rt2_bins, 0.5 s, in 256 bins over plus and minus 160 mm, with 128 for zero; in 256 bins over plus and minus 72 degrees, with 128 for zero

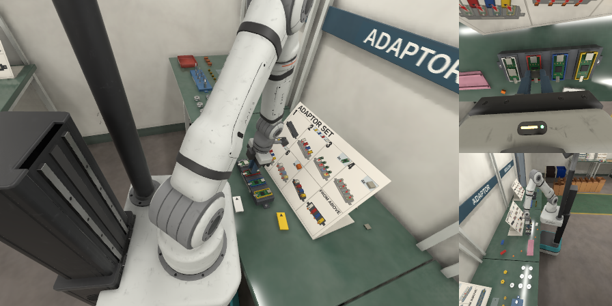R 285 322 860, -9 5 -99, 24 -97 -7, 18. Base. Camera 91 -209 1480, 12 70 -70, 99 -10 7

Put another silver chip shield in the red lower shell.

0 128 128 125 128 128 128 255 128 128 128
